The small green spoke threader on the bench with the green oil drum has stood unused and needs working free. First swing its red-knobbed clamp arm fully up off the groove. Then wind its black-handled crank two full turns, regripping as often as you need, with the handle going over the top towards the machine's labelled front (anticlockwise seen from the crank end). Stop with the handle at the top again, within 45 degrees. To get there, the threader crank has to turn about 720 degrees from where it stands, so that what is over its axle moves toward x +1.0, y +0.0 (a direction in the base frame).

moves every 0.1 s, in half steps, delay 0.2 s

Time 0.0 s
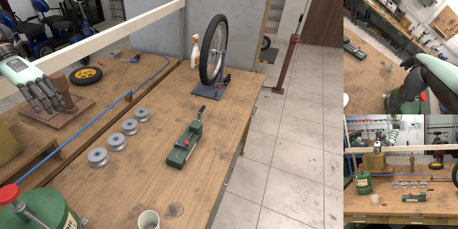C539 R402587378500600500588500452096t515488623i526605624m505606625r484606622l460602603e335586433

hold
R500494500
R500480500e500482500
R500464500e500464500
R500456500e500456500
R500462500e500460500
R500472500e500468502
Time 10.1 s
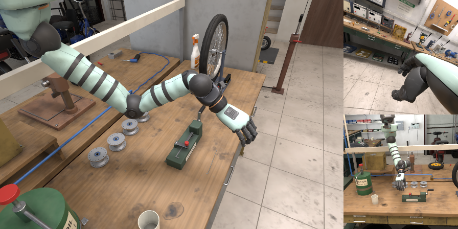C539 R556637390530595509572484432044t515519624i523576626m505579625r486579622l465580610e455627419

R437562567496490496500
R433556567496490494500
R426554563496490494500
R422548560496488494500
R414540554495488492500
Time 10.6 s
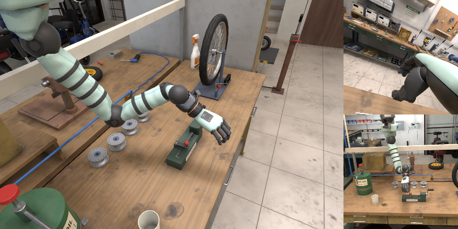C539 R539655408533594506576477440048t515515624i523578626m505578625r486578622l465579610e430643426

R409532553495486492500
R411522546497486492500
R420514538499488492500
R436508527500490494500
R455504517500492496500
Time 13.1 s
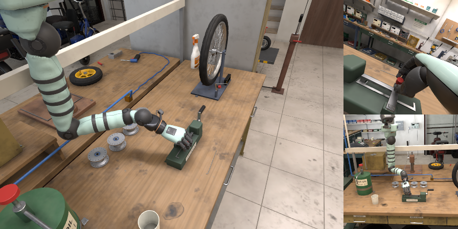C539 R509683423542590509583466455016t515530625i522561626m505561626r488560622l469562610e384651418

Rt502517494i499487496m500495497
R498498500
R494492502496500494500t501513496i499490497m500495498l500499500
R490484505489502489500t501514496i499489496
R483476509485502483500t502517495i499488496m500494498
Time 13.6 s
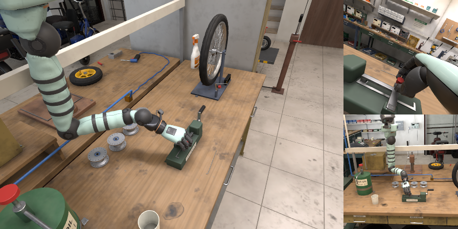C539 R509683423542590509583466455013t515532624i522560626m505561625r489553622l470555610e384651418

R477472514482502479500t502518494i499487495m500493497
R471476516480504477500
R467480516480504475500
R465484519482504477500
R463490519482504477500
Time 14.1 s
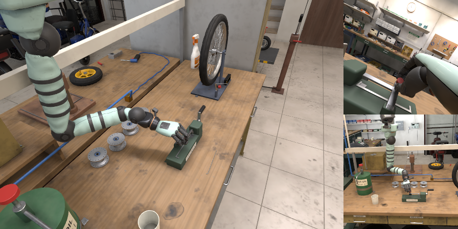C539 R505676426557582496574447460012t515533624i521558625m505560625r489553622l470554610e380650413

R461496519482504477500
R461500519482504479500
R465502517487504485500t501519493i499490497
R471504512491502491500
R482504505
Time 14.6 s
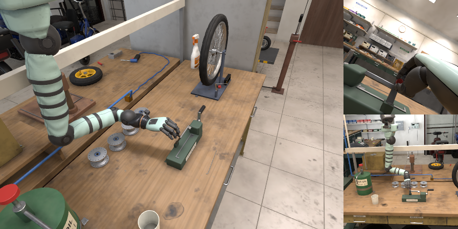C539 R496673430574565481558425468013t515531624i521557625m505561625r489553622l470554610e380649407

Ri499488496m500492497
hold
hold
Rt504489501i500504500m500504499r501492496l499503500
Rt505486502l498507502
Rt505483503i500504500m500504499r501492496
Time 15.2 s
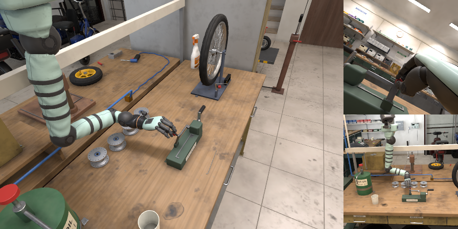C539 R493673432577560478554421471006t515540622i521559626m505563627r489553622l470554610e382650407

Rt500485501i500504500m500505500r501493496l498507501
Rt497489500i500504500m500506501r501493495l498508501
R500500500t496495499i500504500m500507501r501493495
Ri500504500m500507501r501493495l498508500
Rt498498500i500504499m500505499r500493495l499507500
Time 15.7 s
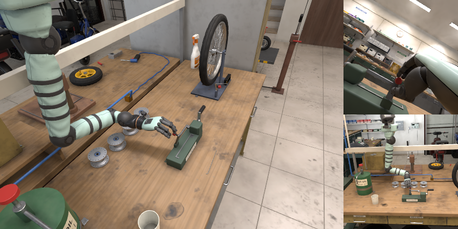C539 R492673432576561478554421471035t518519624i522567626m505571626r490540614l468566612e382650406

Rt499497501i500504500m500505499r500494494l499507500
Rt499496501i500504499m500504499r500494494l498507499
Ri500505500r500494494l499503499
Ri500504500r500494494l499503499
R498496502t500499500i501507500r500494492l499505499
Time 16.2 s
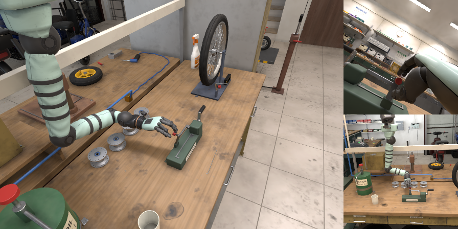C539 R492673432576561478554421471046t515515624i523572626m505579626r490530606l466576612e382650406

R495480510l499505499
R494460523500498502500r500498495l499505499
R509448543499496508500r500499496l499505499
R530446562497494514500r500500496
R549452573495492520500r500500496l499505499
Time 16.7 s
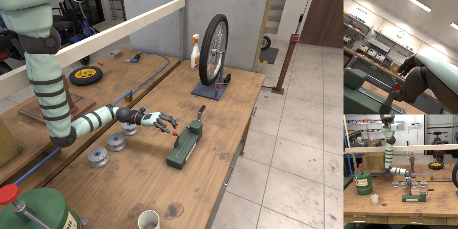C539 R491667435576562479556422472051t515514624i523580626m505580625r491523596l466576612e382650406

R557460574494492525500r500500496l499505499
R564468576494492527500r500500495l499505499
R568476577494490528500r500500495l499505499
R571484573494492528500r500500495l499505499
R573492571494494528500r500500495l499505499
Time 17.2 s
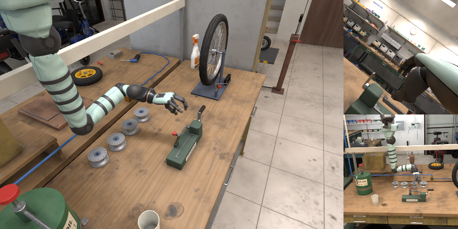C539 R505657456562576480573435480051t515514624i524580626m505580625r491523589l465581611e395651424

R575506567496498526500r500500496l499505498
R572522559496500522500r500501496l499505498
R565538541495502518500r500501496l499505498
R556550522497506514500r500501496
R543556509501504508500r500501496
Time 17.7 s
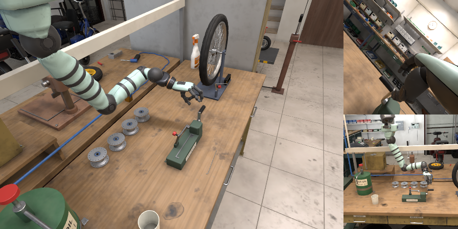C539 R524659474543587476587453486052t515514624i524580626m505580625r491523581l464586610e417643449

R532552500500502504500r500501496l499505498
R522548492500502500500r500501496
R518538493r500502496l499505498
R511532491r500502496l499505498
R510522493r500502496
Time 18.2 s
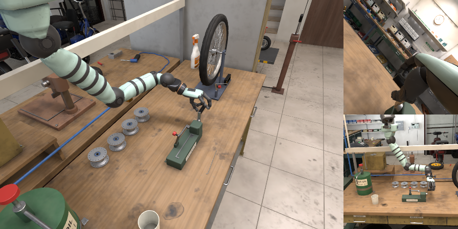C539 R534673476537589474589458483052t515513624i524580626m505580625r490525575l463588609e426637455

R506512496r500502496l499505498
Rr500502496l499505498
Rr500502497
Rr500503497l499505498
Rt500515500i499493500m500493500r500503497l499506497
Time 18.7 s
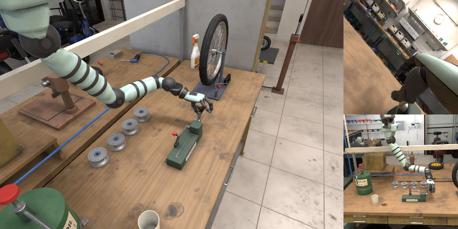C539 R536677474538589474589458483052t515513624i524580626m505580625r490529568l463590609e427637454

Rt499518500i499494501m500493502r500503497
Rt500518500i499494501m500493502r500503497l499505498
Rt500511500i499493501m500492501r500503497l499505498
Ri499492500m500490499r500503497l499505498
Ri499491500m500490499r500503497l499505498
Ri499490499m500490498r500503497l499505497
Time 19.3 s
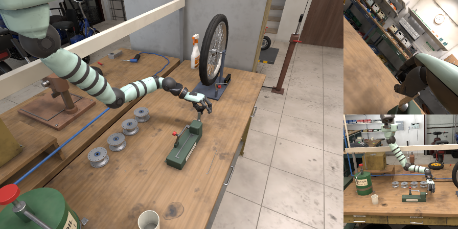C539 R536677474538589474589458483024t515533624i523573627m505571627r489533562l462596607e427637454

Ri499491499m500490498
Rm500491498l499505497
Ri500498499m500494498
hold
Rl499505497
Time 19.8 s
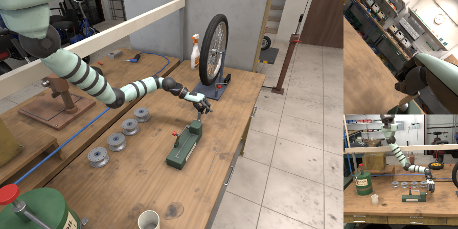C539 R536677474538589474589458483007t515535625i521559626m505555625r489537559l461599605e427637454

hold
R502500500
R515502491l499504497
R533506482l499504497
R540516477l499504497
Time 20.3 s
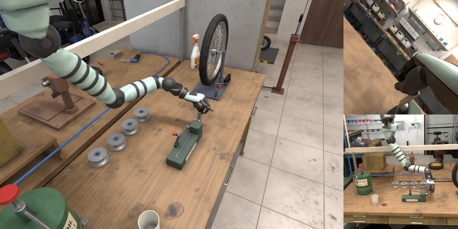C539 R536677474538589474589458483005t515535624i521559625m505552623r489537559l460604602e427637454

R540524477t500504499l499504497
R531540482t500507498
R521554486t500511497r500498503l499504497
R508562493t500510498r500498504
R496560498t500501500r500498504l499504497
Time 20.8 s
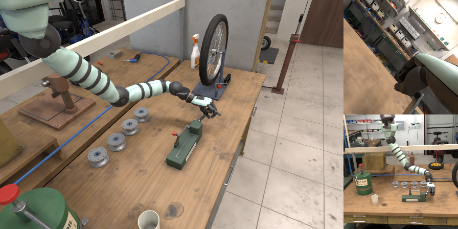C539 R545682470538589474589458483006t515535624i521559625m505552623r489539557l460605601e433635453

R484554507t500495501l499504497
R475550514r500499500l499504497
R467544520t500495501i500499500r500501497l499504497
R460532525i500495499r500502495l499504497
R452518529500500500500i499491498l499504497
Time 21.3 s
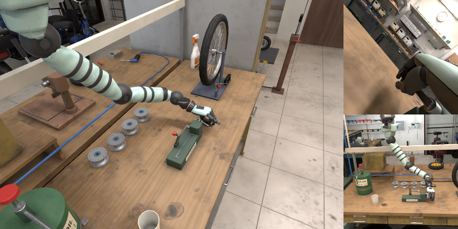C539 R544697470537589474589458483004t515538623i522561626m505552623r489536561l459607600e436632455

R448508532i499491498r500501499l499504497
R450494530i499490498r500500501l499504496
R452480529i499491498l499504496
R458468525i499493498l499504496
R466460522i500496498r500500501
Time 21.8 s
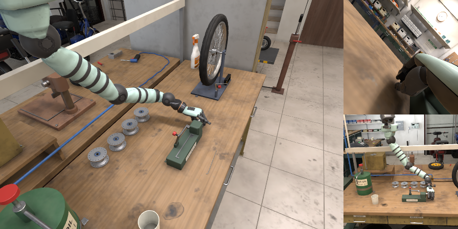C539 R532701476537589474589458483004t515535624i521557625m505552623r489538557l458613595e429635457

R475452516i500503499
R485446511i501506500l499504496
R498442504t500501500i501507500
R512442497t500504500i500505501m500498499l499504496
R523446486t499510499i500500501m500496499l499504496
